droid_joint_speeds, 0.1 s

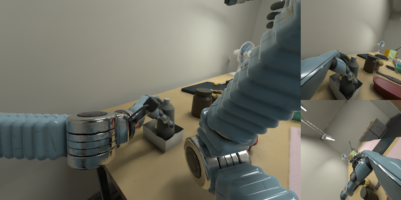R joints 112 10 10 129 137 115 -103, 609 -191 372, 91 40 5, 41 -91 -4, 108, tips 16 23 126, 25 155 127, 7 155 127, -11 156 122, -28 156 103. L joints 111 72 -65 137 -151 68 -43, 645 -25 96, 23 -77 -60, -97 -16 -17, 52, tips 17 -56 128, 25 -124 128, 6 -125 127, -11 -121 123, -28 -123 106. Torso joints 55. Camera 298 5 285, 93 5 -36, 6 -100 0

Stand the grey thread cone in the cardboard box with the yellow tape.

[0.01, 0.00, 0.00, 0.00, 0.00, 0.01, -0.01, 0.00, 0.000, 0.000, 0.000, 0.000, 0.000, 0.000, 0.000, 0.000, 0.000, 0.000, 0.000, 0.000, 0.000, 0.000, 0.000, 0.00, 0.00, 0.00, 0.01, 0.00, 0.01, 0.00, 0.32, -0.001, 0.022, 0.001, 0.000, 0.000, 0.000, 0.000, 0.000, 0.000, 0.000, -0.019, -0.003, 0.000, -0.022, 0.001, 0.000]
